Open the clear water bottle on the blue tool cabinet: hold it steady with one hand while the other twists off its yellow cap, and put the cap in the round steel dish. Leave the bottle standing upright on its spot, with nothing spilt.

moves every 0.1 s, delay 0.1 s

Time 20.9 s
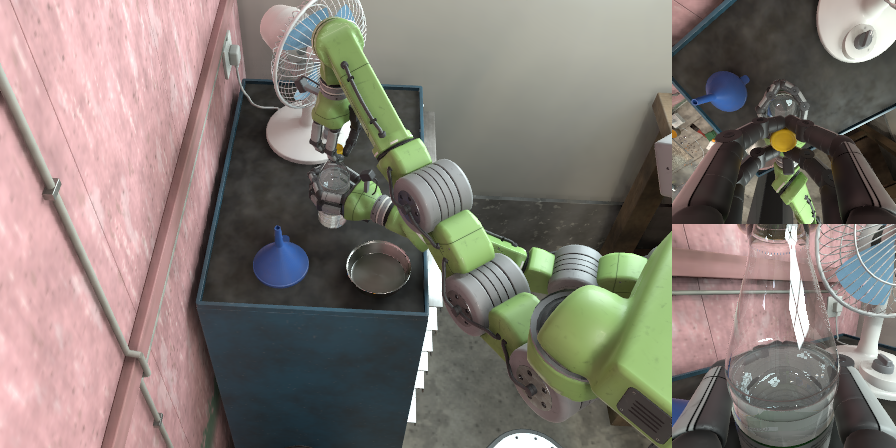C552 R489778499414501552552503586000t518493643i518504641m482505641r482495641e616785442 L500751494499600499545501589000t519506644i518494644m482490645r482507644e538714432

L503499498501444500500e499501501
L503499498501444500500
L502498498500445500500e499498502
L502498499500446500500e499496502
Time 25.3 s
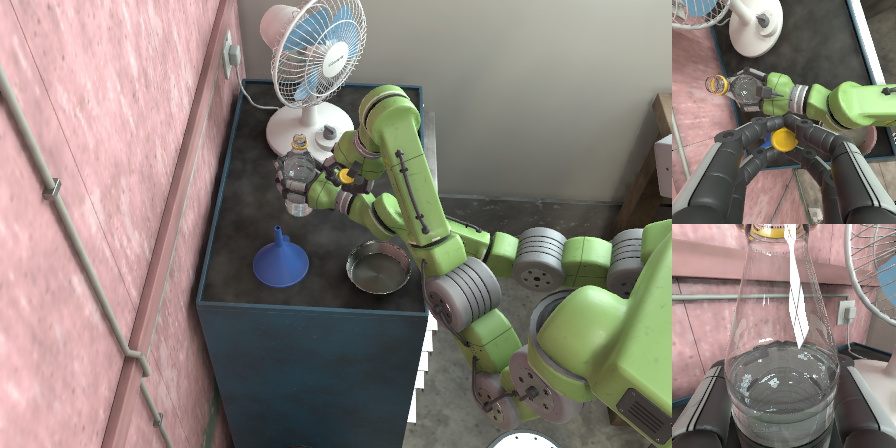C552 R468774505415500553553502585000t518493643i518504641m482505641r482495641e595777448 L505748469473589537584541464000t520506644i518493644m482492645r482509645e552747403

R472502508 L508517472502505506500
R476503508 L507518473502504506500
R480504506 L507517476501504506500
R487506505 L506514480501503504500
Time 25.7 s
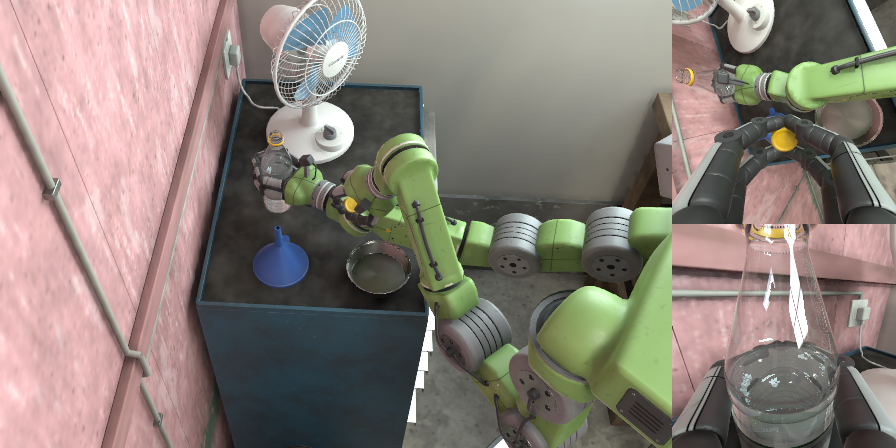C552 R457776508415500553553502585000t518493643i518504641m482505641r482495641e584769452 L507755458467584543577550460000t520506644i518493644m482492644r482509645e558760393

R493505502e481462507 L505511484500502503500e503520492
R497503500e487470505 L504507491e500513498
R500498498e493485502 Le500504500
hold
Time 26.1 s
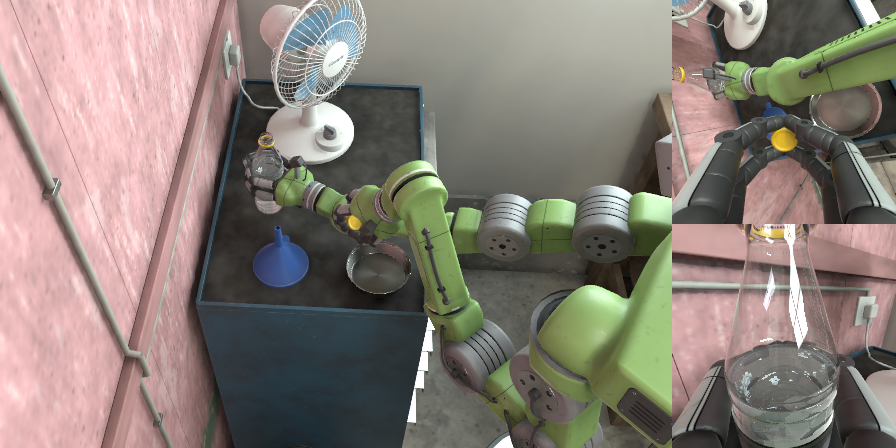C552 R454778509415500553553502585000t518493643i518504641m482505641r482495641e579760453 L508758454466583544575553459000t520506644i518493644m482492644r482509645e559766390

hold
Ri500477490m500468480
hold
hold
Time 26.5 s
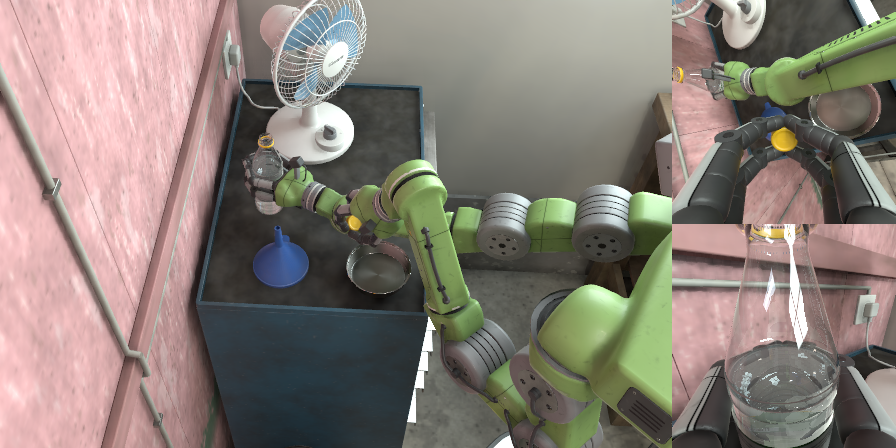C552 R454778509415500553553502585000t518493643i518504642m482505642r482495641e579760453 L508758454466583543575552459000t520506644i518493644m482492644r482509645e559765390

L501499501
hold
L502499500
hold
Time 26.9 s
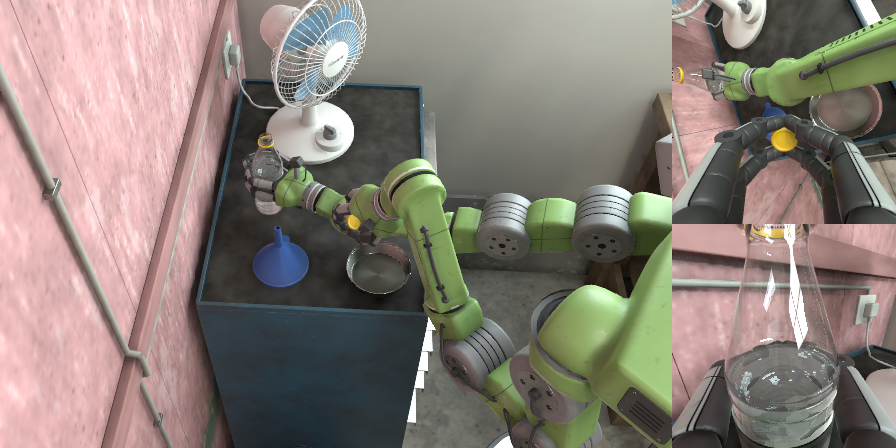C552 R454778509415501553553502585000t518493643i518504642m482505642r482495641e579760453 L508758454466583543575552459000t520506644i518493644m482492644r482509645e559765390

hold
R503498499500500500500t500518489i500488495m500482491r500518490
Rt500499500i500499500m500499500r500501500
Ri500501500m500501500r500499500
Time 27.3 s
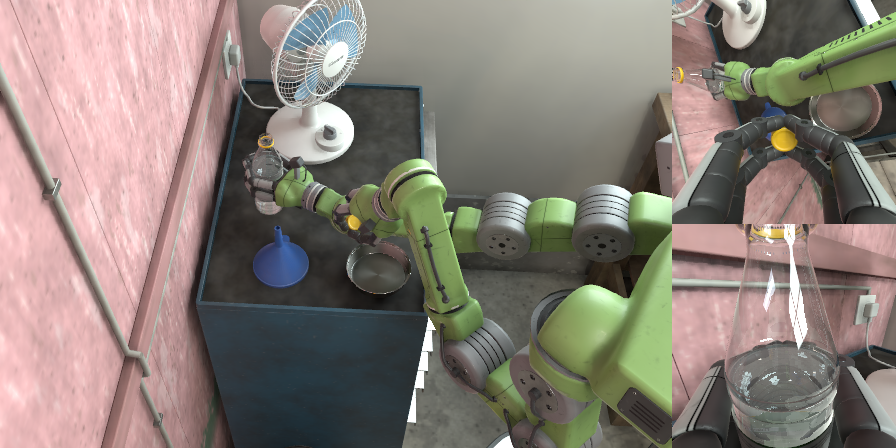C552 R454778509415500553553502585000t518491643i518504641m482506642r482494642e579759453 L508758454466583543575552459000t520506644i518493644m482492644r482509645e559765390

Rt500500499i500502501m500501500r500499500
Rt500500499i500502500m500501499r500500499
Rt500499500i500502500m500502500r500499500
Rt500490501i500513502m500512502r500489502
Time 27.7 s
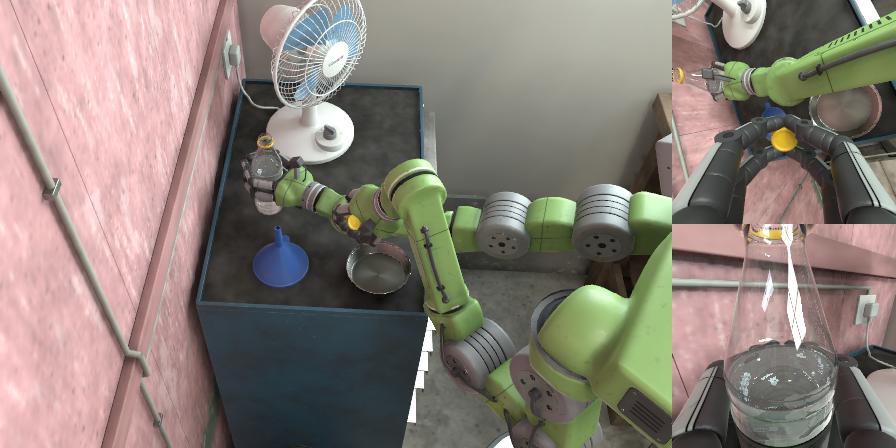C552 R454778509415500553553502585003t518489643i518508642m482508642r482492642e579759453 L508758454466583543575552459000t520506644i518493644m482492644r482509645e559765390

Rt500480503i500524504m500523504r500478504
Rt500471502i500531503m500530504r500469504
Rt500476501i500525502m500525502r500475502
Rt500482501i500519501m500520501r500480501
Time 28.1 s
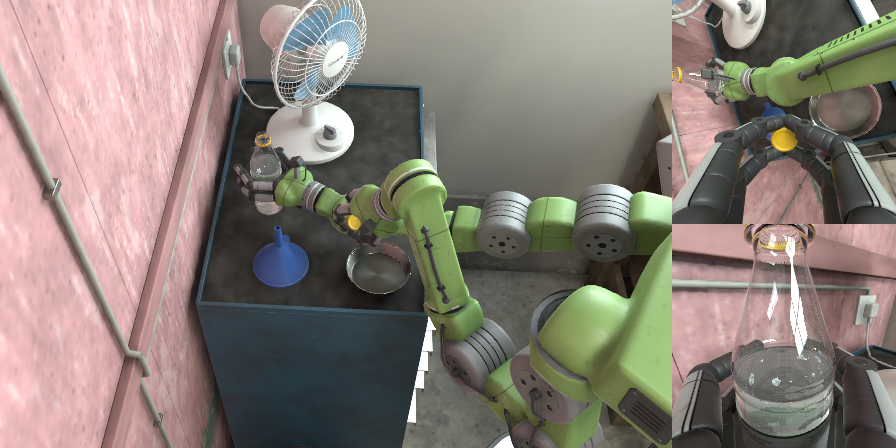C552 R454778509415500553553502585051t518465646i518533646m482532646r482468646e579759454 L508758454466583543575552459000t520506644i518493644m482492644r482509645e559765390

Rt500486500i500516500m500517500r500483500
Rt500485500i500517500m500517500r500483500
Rt500487500i500515500m500515500r500485500
hold
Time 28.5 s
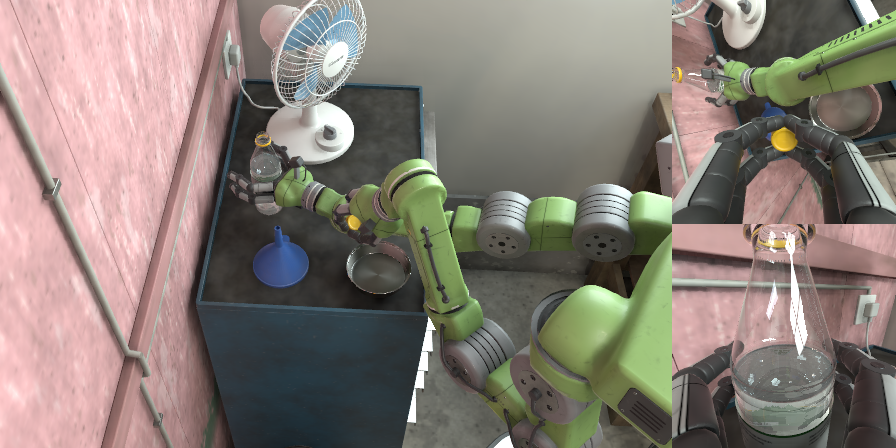C552 R454778509415501553553502585097t518443647i518556647m482556647r482444647e579759454 L508758454466583543575552459000t520506644i518493644m482492644r482509645e559765390

hold
hold
hold
hold
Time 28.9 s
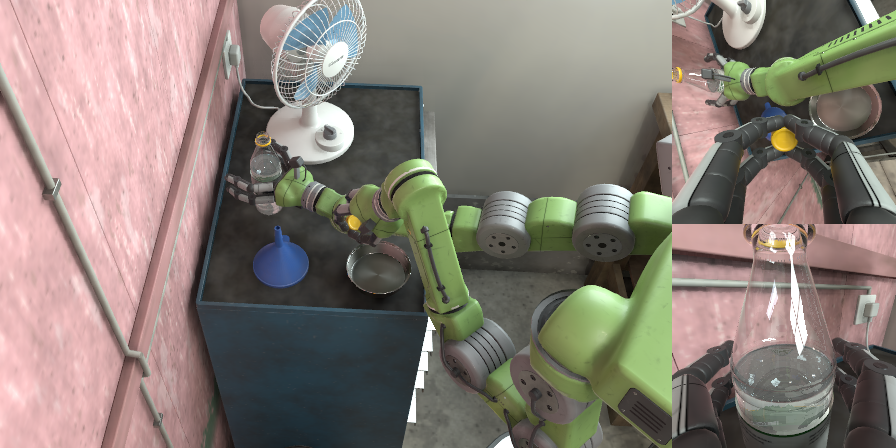C552 R454778509415501553553502585104t518440647i518560647m482560647r482440647e579759454 L508758454466583543575552459000t520506644i518493644m482492644r482509645e559765390

hold
hold
hold
hold
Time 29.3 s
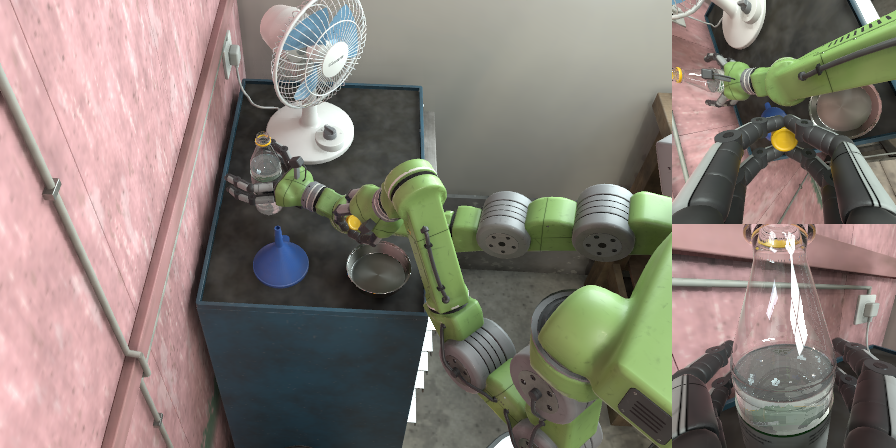C552 R454778509415501553553502585104t518440647i518560647m482560647r482440647e579759454 L508758454466583543575552459000t520506644i518493644m482492644r482509645e559765390

hold
hold
hold
hold
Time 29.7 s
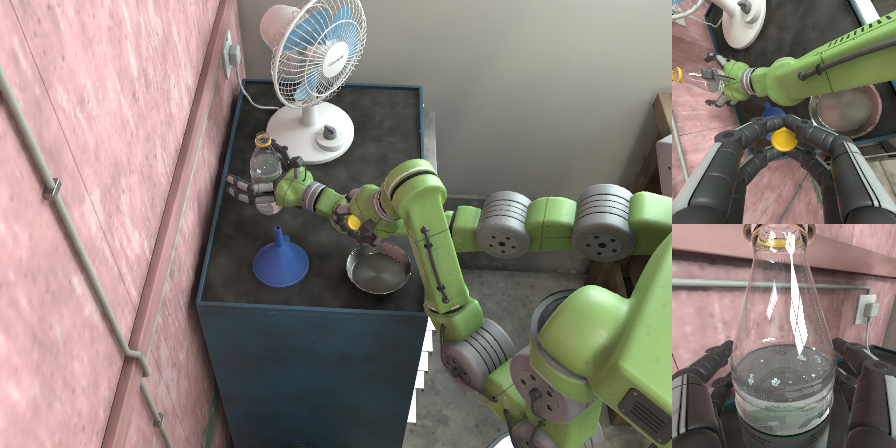C552 R454778509415501553553502585104t518440647i518560647m482560647r482440647e579759454 L508758454466583543575552459000t520506644i518493644m482492644r482509645e559765390

hold
hold
hold
R505498500
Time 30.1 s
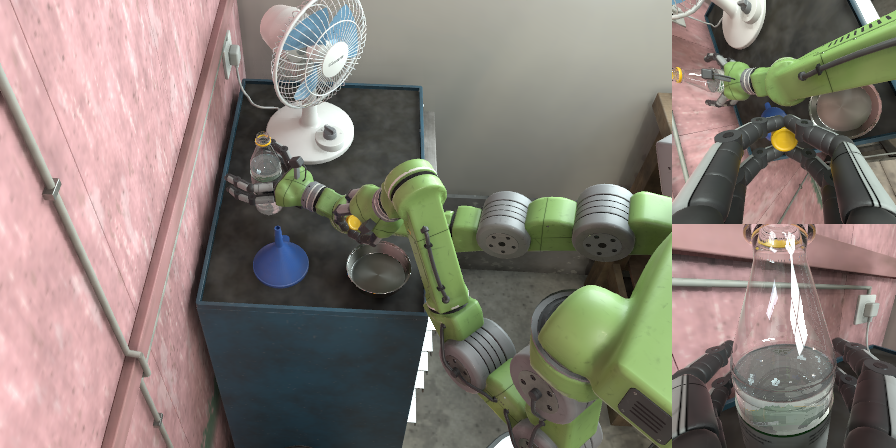C552 R454778509415501553553502585104t518440647i518560647m482560647r482440647e579759454 L508758454466583543575552459000t520506644i518493644m482492644r482509645e559765390

R510497497
R513495493 L502499500
R514494490
R518492489
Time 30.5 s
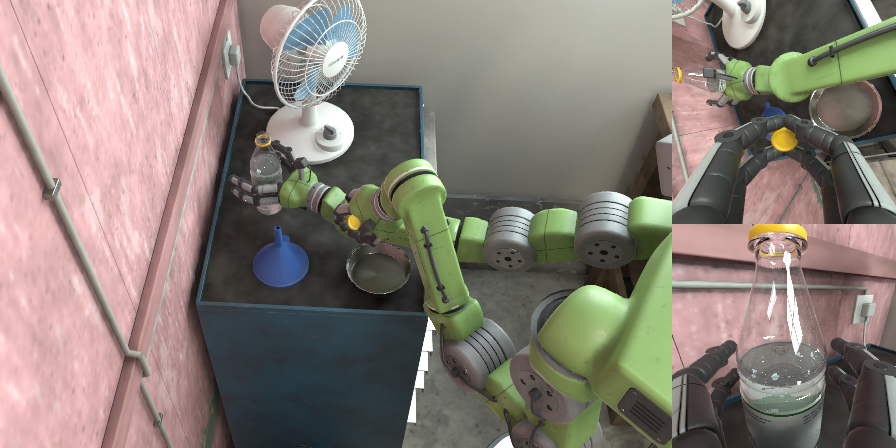C552 R457777507415501553553502585104t518440647i518560647m482560647r482440647e585771451 L508758454466583543575552459000t520506644i518493644m482492644r482509645e559765390

R528493486
R536490483
R542490485500500500500e534537489
R546490489500501499500 L503501500
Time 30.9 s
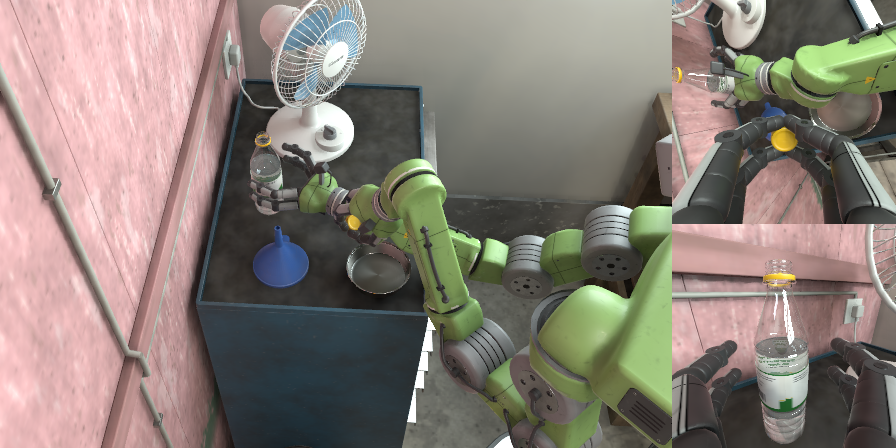C552 R471774500415501552552502585104t518440647i518560647m482561647r482440647e598787446 L508758454466583543575552459000t520506644i518493644m482492644r482509645e559765390

R548491494499502499500e533527492 L506508500499500499500
R548491498499502499500e531523494 L510517500498501498500
R548492503499502498500e529519496 L512523502496502496500
R548493507498503497500 L514528503495502495500
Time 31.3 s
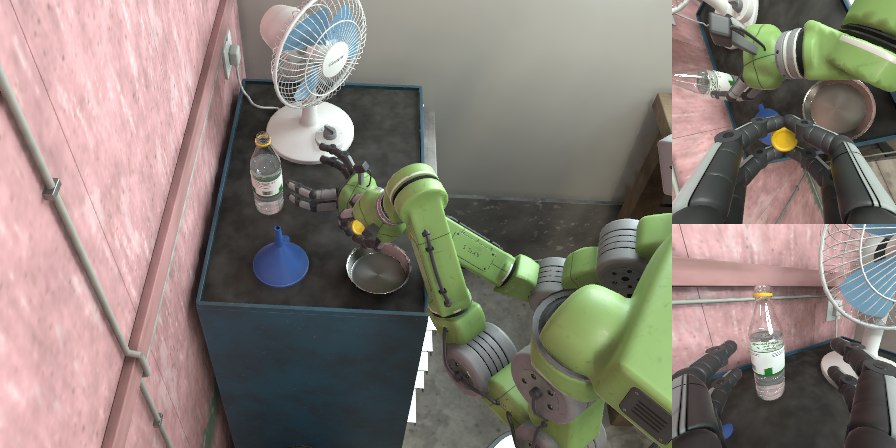C552 R491771499416505554554502584104t518440647i518560647m482561647r482440647e612798443 L511765454469586541576548456000t520506644i518493644m482492644r482509645e561768389

R547494510498503497500 L514528503494502495500
R547494513498503497500 L513528502494502495500
R547495515498504497500 L513528502493502495500
R543495516498504497500 L512528503492502495500
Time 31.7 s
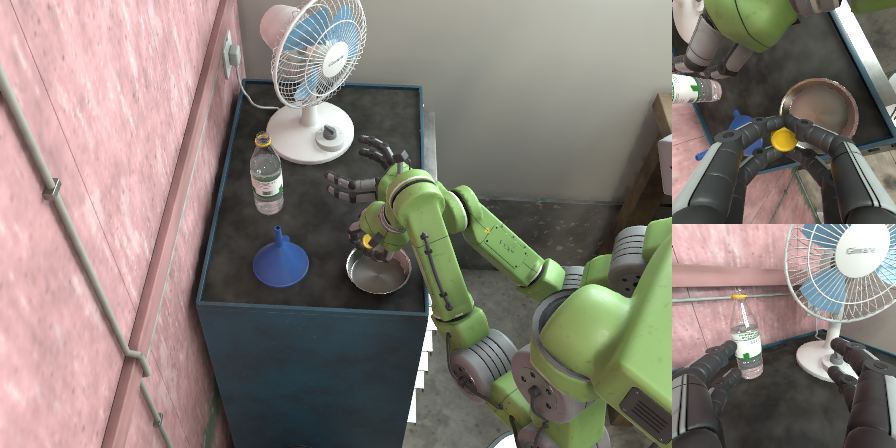C552 R509769503418509556556502583104t518440647i518560647m482561647r482440647e621803443 L516776455476591535578539451000t520506644i518493644m482492644r482509645e563771389

R535496515498503497500 L510529502492502495500
R525497512498503498500 L509530502492502495500
R514499507 L507528502492501495500
L505522501493501495500
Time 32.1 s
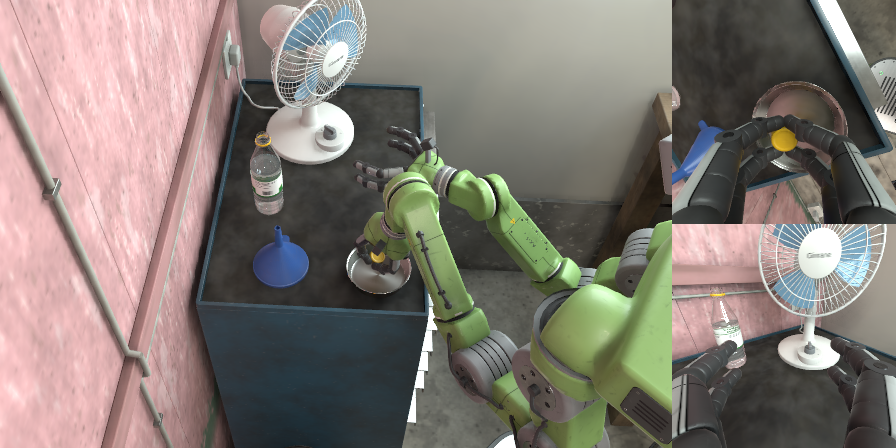C552 R522768508420514559560502580104t518440647i518560647m482561647r482440647e628805443 L521789456484596524579527445000t520506644i518493644m482492644r482509645e564773389

L503517500495500496500
L502511500497500498500
L501505500
hold
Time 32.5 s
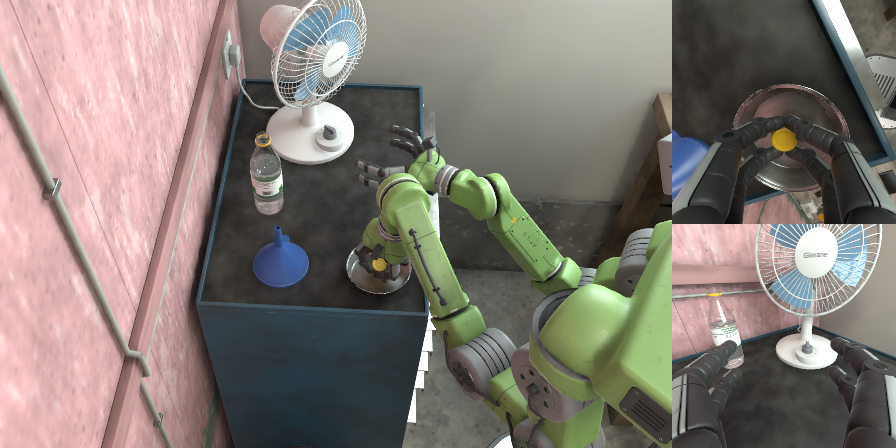C552 R522768509421514559560502580104t518440647i518560647m482561647r482440647e628805443 L522796457489598517580519443000t520506644i518493644m482492644r482509645e563774391

L501499499500500500500
hold
hold
hold
